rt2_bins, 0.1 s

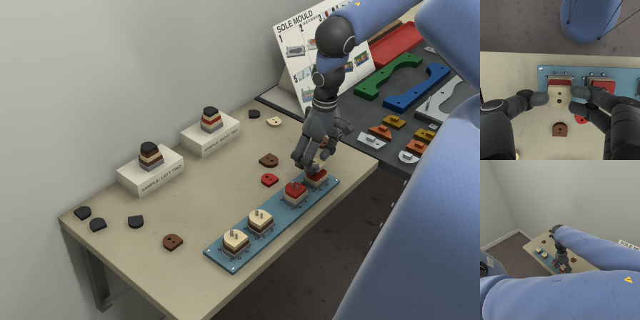R 506 -242 78, 0 1 -100, -3 100 1, 33, tips 0 -29 159, 15 26 160, -15 26 160. Base. Camera -119 675 967, 55 -55 -63, -71 -71 1

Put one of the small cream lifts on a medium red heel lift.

0 128 128 126 128 128 128 225 128 128 128 128 128 128 128 128 128 128 128 128
